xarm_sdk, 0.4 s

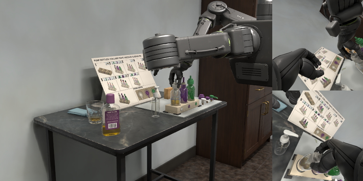R 442 11 143, 0 0 -100, 94 -34 0, 27, tips 13 19 104, 21 59 105, 5 59 105, -8 35 48, -18 35 43. L 475 138 222, 48 -43 -77, -57 51 -64, 14, tips 13 -26 105, 17 -53 105, 4 -53 106, -11 -53 102, -23 -55 92. Base. Camera -310 1153 397, 65 -73 -20, -75 -66 -1
right.set_servo_cartesian([441.5, 11.2, 142.9, 179.8, -0.1, 70.1])
right.set_gripper_position(285)
right.move_thumb(13.0, 19.2, 104.3)
right.move_index(20.7, 58.9, 105.2)
right.move_middle(4.6, 58.7, 105.2)
right.move_ring(-8.4, 35.5, 48.0)
right.move_little(-18.2, 34.7, 43.3)
left.set_servo_cartesian([474.6, 138.2, 222.0, -140.1, 0.1, -131.9])
left.set_gripper_position(152)
left.move_thumb(12.7, -25.7, 104.9)
left.move_index(17.5, -52.6, 105.1)
left.move_middle(3.6, -52.9, 105.5)
left.move_ring(-10.9, -52.6, 101.7)
left.move_little(-23.2, -54.7, 91.7)
base.move(0.0, 0.0, 0.0)

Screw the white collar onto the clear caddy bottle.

right.set_servo_cartesian([441.0, 11.9, 148.1, 180.2, -0.4, 96.8])
right.set_gripper_position(406)
right.move_thumb(13.0, 11.9, 104.3)
right.move_index(20.0, 65.3, 105.4)
right.move_middle(5.3, 66.2, 105.3)
right.move_ring(-8.4, 35.6, 48.6)
right.move_little(-18.2, 34.7, 44.0)
left.set_servo_cartesian([474.4, 138.2, 222.2, -140.0, 0.1, -131.9])
left.move_thumb(12.6, -25.8, 104.9)
left.move_index(17.5, -52.5, 105.1)
left.move_middle(3.6, -53.0, 105.6)
left.move_little(-23.3, -55.1, 91.7)
base.move(0.0, -0.1, 0.0)
